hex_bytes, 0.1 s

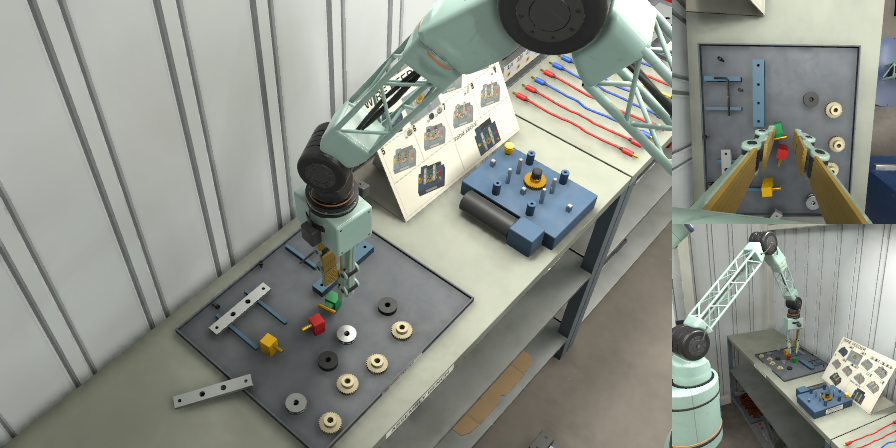R -27 1210 896, 1 100 1, 64 0 -77, 36. Base. Camera 2099, -2 76 65, 100 3 0

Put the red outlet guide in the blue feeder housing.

71B82681080F805896CBC800800800
